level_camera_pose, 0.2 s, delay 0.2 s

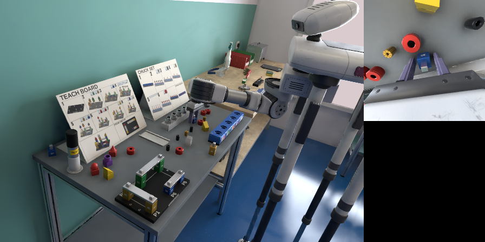R 150 680 1323, -1 100 0, -58 -1 -81, 46. Base. Camera 1579, 6 47 88, 99 -12 0
R538670581499600500442499419046 B500500500

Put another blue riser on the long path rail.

R538670581499600500442499419006
